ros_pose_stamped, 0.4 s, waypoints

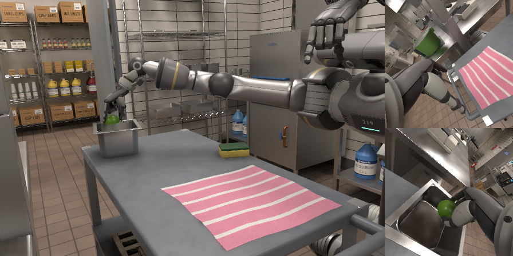R 805 -614 988, 0 0 -100, 98 -19 0, 23, tips 12 24 104, 13 81 106, 5 38 53, -9 36 47, -18 35 42. L 534 34 1181, 0 0 -100, -100 0 0, 61, tips 13 11 103, 13 -89 104, 5 -36 63, -8 -34 56, -18 -32 50. Camera 1069 449 1201, -46 -85 -24, -87 48 -4
right_pose: {position: {x: 0.8055, y: -0.6141, z: 0.9876}, orientation: {x: -0.772, y: -0.636, z: 0.002, w: 0.000}}
right_gripper: {position: 0.0228}
right_thumb: {thumb_x: 0.0124, thumb_y: 0.0240, thumb_z: 0.1037}
right_index: {index_x: 0.0129, index_y: 0.0810, index_z: 0.1063}
right_middle: {middle_x: 0.0050, middle_y: 0.0378, middle_z: 0.0526}
right_ring: {ring_x: -0.0088, ring_y: 0.0355, ring_z: 0.0469}
right_little: {little_x: -0.0182, little_y: 0.0348, little_z: 0.0425}
left_pose: {position: {x: 0.5338, y: 0.0341, z: 1.1806}, orientation: {x: 0.708, y: -0.707, z: 0.000, w: 0.000}}
left_gripper: {position: 0.0606}
left_thumb: {thumb_x: 0.0127, thumb_y: 0.0106, thumb_z: 0.1032}
left_index: {index_x: 0.0129, index_y: -0.0889, index_z: 0.1039}
left_middle: {middle_x: 0.0048, middle_y: -0.0361, middle_z: 0.0631}
left_ring: {ring_x: -0.0085, ring_y: -0.0336, ring_z: 0.0556}
left_little: {little_x: -0.0180, little_y: -0.0322, little_z: 0.0504}

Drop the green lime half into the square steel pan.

right_pose: {position: {x: 0.8085, y: -0.6115, z: 0.9226}, orientation: {x: -0.769, y: -0.639, z: 0.001, w: 0.000}}
right_gripper: {position: 0.0079}
right_thumb: {thumb_x: 0.0135, thumb_y: 0.0321, thumb_z: 0.1015}
right_index: {index_x: 0.0130, index_y: 0.0725, index_z: 0.1082}
right_middle: {middle_x: 0.0050, middle_y: 0.0373, middle_z: 0.0533}
right_ring: {ring_x: -0.0090, ring_y: 0.0357, ring_z: 0.0467}
right_little: {little_x: -0.0179, little_y: 0.0348, little_z: 0.0424}
left_pose: {position: {x: 0.5340, y: 0.0339, z: 1.1804}, orientation: {x: 0.708, y: -0.707, z: 0.000, w: 0.000}}
left_gripper: {position: 0.0607}
left_thumb: {thumb_x: 0.0126, thumb_y: 0.0103, thumb_z: 0.1033}
left_index: {index_x: 0.0133, index_y: -0.0890, index_z: 0.1042}
left_middle: {middle_x: 0.0048, middle_y: -0.0361, middle_z: 0.0630}
left_ring: {ring_x: -0.0085, ring_y: -0.0338, ring_z: 0.0556}
left_little: {little_x: -0.0178, little_y: -0.0322, little_z: 0.0504}
